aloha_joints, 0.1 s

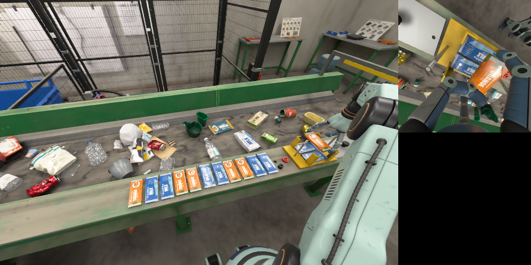R joints 55 47 57 7 72 -147, 372 -524 113, 1 1 -100, 0 100 1, 101, tips 0 26 97, 64 35 146, -68 37 146. Torso joints 286. Base. Camera 51 192 639, 69 -16 -71, -22 -97 0
[0.954, 0.818, 1.001, 0.120, 1.251, -2.560, 0.71, 0.000, 0.026, 0.097, 0.064, 0.035, 0.146, -0.068, 0.037, 0.146, 0.286, 0.000, 0.000, 0.000]

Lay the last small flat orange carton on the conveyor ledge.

[0.951, 0.761, 0.979, 0.117, 1.332, -2.547, 0.61, 0.000, 0.026, 0.096, 0.057, 0.035, 0.147, -0.061, 0.036, 0.148, 0.286, 0.000, 0.000, 0.000]
